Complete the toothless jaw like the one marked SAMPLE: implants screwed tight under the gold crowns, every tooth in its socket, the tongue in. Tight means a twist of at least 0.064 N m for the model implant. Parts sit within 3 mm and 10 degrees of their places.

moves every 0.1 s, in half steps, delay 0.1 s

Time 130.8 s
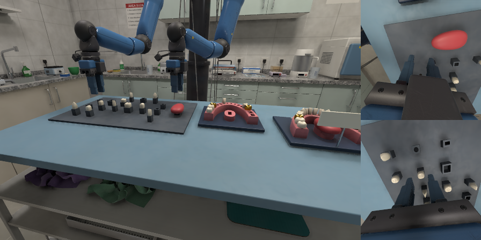C523 R411542425500600500523500597033e448492495 L490542436501600499454500411031e547496487

L411498538499468502500
L434498528499476502500
L457498517500484503500
L478500509502492501500
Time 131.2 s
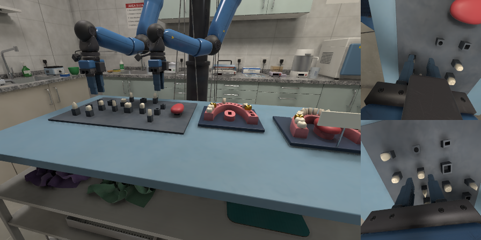C523 R411542425500600500523500597033e448492495 L472542443501600499475499403031e538493487

hold
hold
hold
R500510500
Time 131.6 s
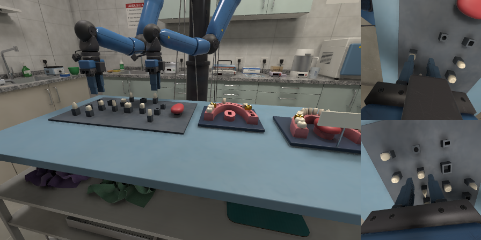C523 R411542425500600500523500597033e448492495 L470542444501600500477500403031e537492486

R500522500
R500532500
R500538500
R502536501
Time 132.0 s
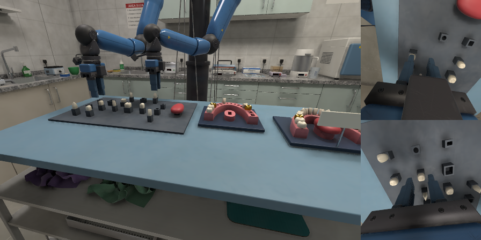C523 R411546425500600500523500597033e448492495 L470542444501600500477500403031e537492486

R502530501
R500522500
R500512500
hold
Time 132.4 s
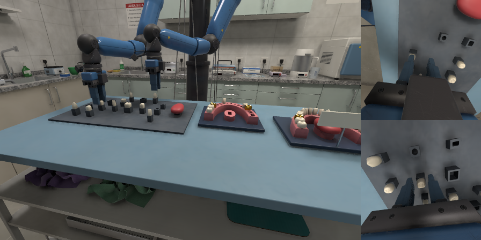C523 R411554425500600500523500597033e448492496 L470542444501600500477500403031e537492486

hold
R500500500500498500467
hold
hold
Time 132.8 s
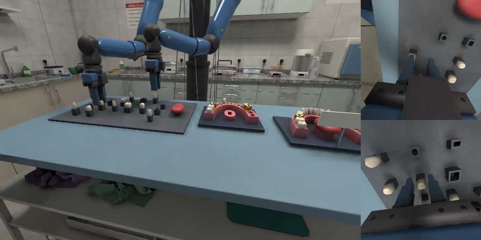C523 R411554425500600500522500598033e448492495 L470542444501600500477500403031e537492486

hold
hold
hold
hold
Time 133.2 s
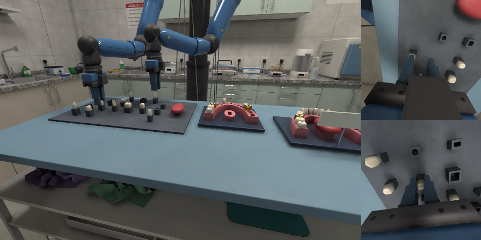C523 R411554425500600500522500598017e448492495 L470542444501600500477500403031e537492486

hold
R499488502 L494498515
R499476502499500502500 L487496528500500503500
R502464501 L484496531
R502454501 L485498526500500500500
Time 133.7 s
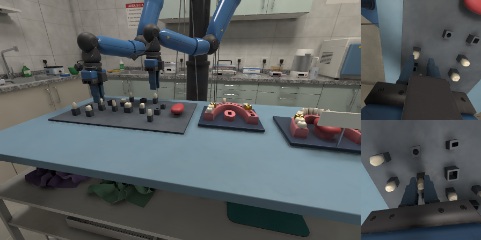C523 R411549425500600499522501598017e448492496 L468542448499600500477500403031e537493488

R502448501 L491498516
R500450500
R500460500
R500470500
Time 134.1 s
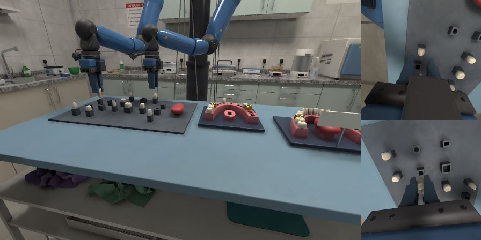C523 R411539425500600499522501598017e448492495 L467542450500600500477500403031e537492489

R500482500 L502500501
hold
hold
hold
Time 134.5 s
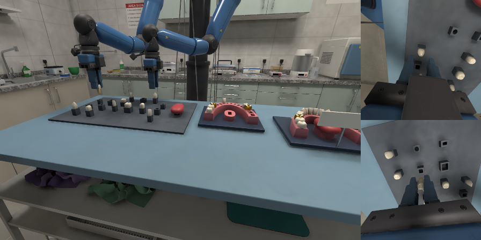C523 R411536425500600500522501598017e448492495 L467542451500600500477500403031e537493489

L498510499
L498520499
L500530500
L500536500
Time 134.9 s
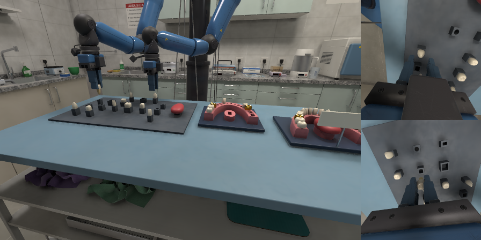C523 R411536425500600500522501598017e448492495 L467545450500600500477500403031e537492489

L500536500
L500528500
L500520500
L500510500
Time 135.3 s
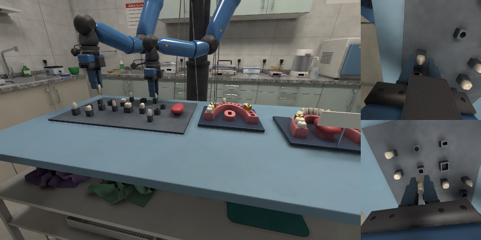C523 R411536425500600499522501598017e448492495 L467553450500600500477500403031e537493489

L500504500
hold
hold
L500498500500500500468
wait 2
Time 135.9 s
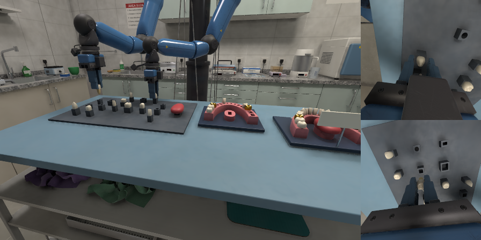C523 R411537425500600500522501598017e448492495 L467553450500600500477500403031e537493489

hold
hold
hold
hold
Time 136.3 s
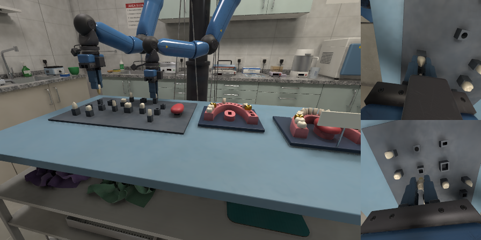C523 R411537425500600499522501598017e448492495 L467553450500600500477500403017e537493489

hold
L500490500
L502478501
R500498500503500500500 L502466501
L504458498
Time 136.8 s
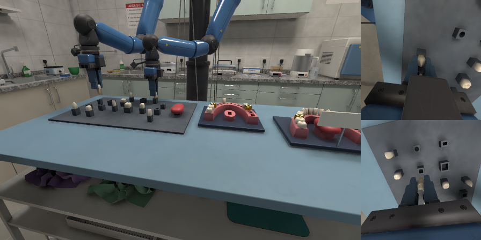C523 R411536425500600500522500598017e448491495 L467549450500600500477500403017e537493489

L516450485501496498500
R506500499500502500500 L534446468501490498500
R524500495500506500500 L557448448500484500500
R546498492499512502500 L576454432498480499500
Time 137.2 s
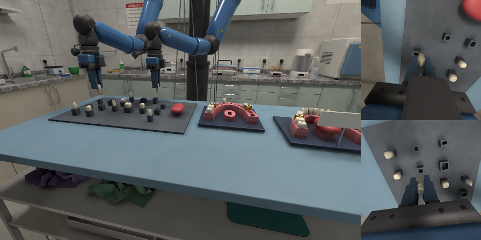C523 R413536425500600501524499597017e449491494 L474537443499600500484500401017e540493487

R577496488499518502500 L591462423500478497500
R603494483500524500500 L600470418501476498500
R619494480501528498500 L605484419500476500500
R623494478500530497500 L605496421498476499500
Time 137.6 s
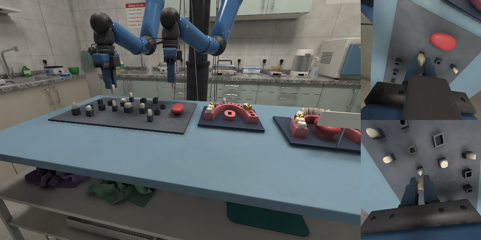C523 R431536421499600500538500592017e454493496 L492531428500600500500500400017e546494483

R627494478498532499500 L605500421498474499500
R629496480500532500500 L606500423498476499500
R627494478501530498500 L607500425498476499500
R628494477500530497500 L608500427500474500500
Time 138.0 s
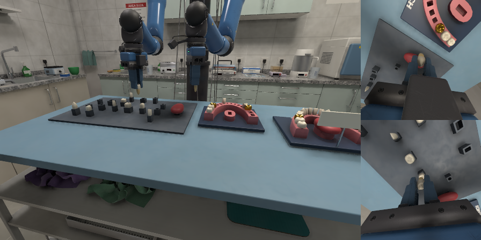C523 R459535416499600500559500580017e464494494 L516530410500600500519500402017e554495477

R628494477498532499500 L609500429501476498500
R628494477500532500500 L612500432500476497500
R627494478501532498500 L612500435498474499500
R628494477500532497500 L611500436498476499500
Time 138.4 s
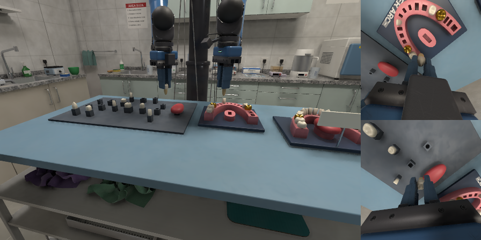C523 R488533411499600501577500564017e474491489 L540531394500600500538500407017e561493470

R627494476498530499500 L604498443498478499500
R624494479498530499500 L592498452498480499500
R616492480498528499500 L569498465500486500500
R602494482498526499500 L544498478500490500500
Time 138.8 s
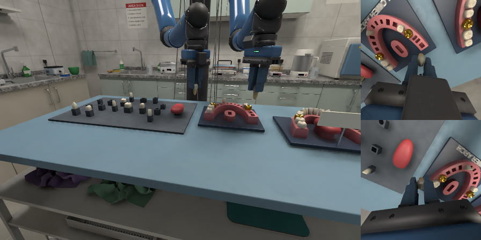C523 R519532405499600500591501542017e490481479 L564530382500600500553500415017e569488460

R575494487500520497500 L520498490
R547496491501512498500 L504500498
R521498496
R504498498498502499500
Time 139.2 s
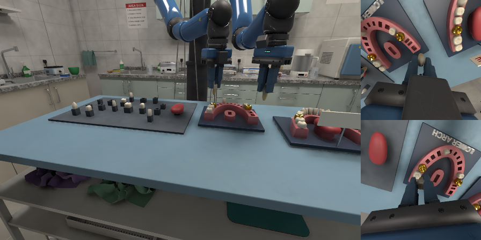C523 R531532403500600501595500532017e496476475 L567531380500600500555500416017e570487459

hold
hold
hold
B497505500
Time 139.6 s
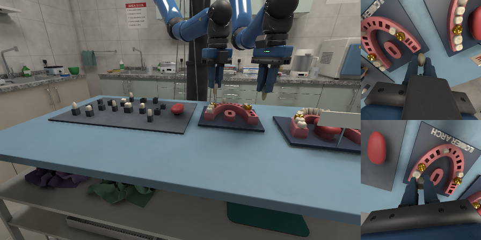C523 R531532403500600500595500532017e496475475 L566530380500600500555500416017e570487459

B493514500
B490524500
B487530500
B484535500
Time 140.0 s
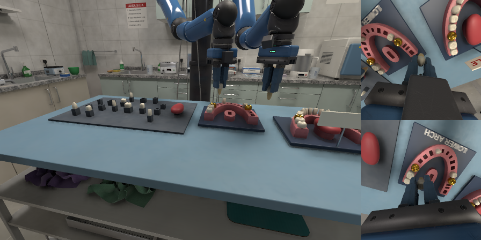C523 R540532405501600500595499532017e506475477 L575530382501600500555500416017e580487460

B484536500
B485534500
B487528500
B491521499
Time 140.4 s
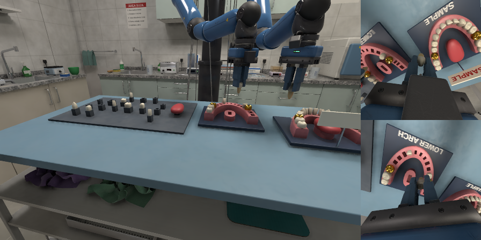C523 R558532408499600500595500532017e522475480 L594531385499600500555500416017e597487464

B495512499
hold
hold
hold
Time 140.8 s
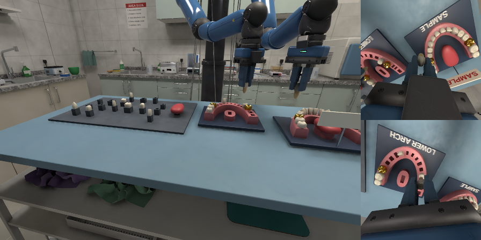C523 R560532409500600500595500531017e526475481 L596531386500600500555500416017e600487464

hold
hold
hold
R502502501 L502502501
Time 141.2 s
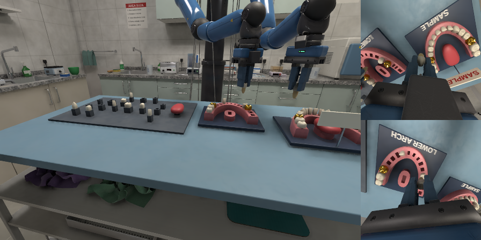C523 R560532409500600500595500531017e525475481 L595530386500600500555500416017e600487464

R500514500e500514500 L500514500e500514500
R497526500e500528500 L497526500e500528500
R497526500e500530500 L497526500e500530500
R498514499e500516500 L500514500e500516500
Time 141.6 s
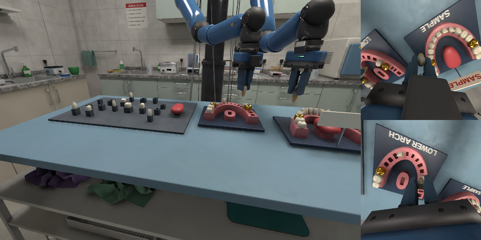C523 R560536409500600500595500531017e525480481 L595535386500600500555500416017e600492464

hold
R502498501 L502498501
hold
hold
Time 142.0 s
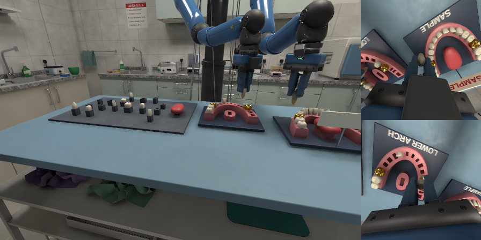C523 R560537409500600500595500531017e525480481 L596536386500600500555500416017e600492464

R503508502
R505518504500498500500
R505526504
R503532502
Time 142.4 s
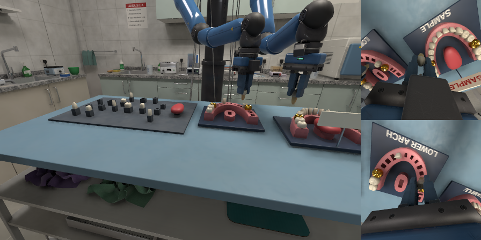C523 R561539409500600500595500532017e526480481 L595536386500600500555500416017e600493464

R502530504
R500524503
R500516500
R500510500
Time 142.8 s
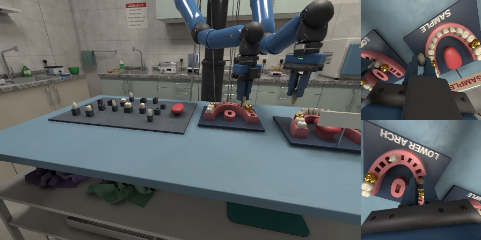C523 R561546409500600500595500532017e526480481 L595536386500600500555500416017e600493464

hold
hold
hold
R500508500
R498516499
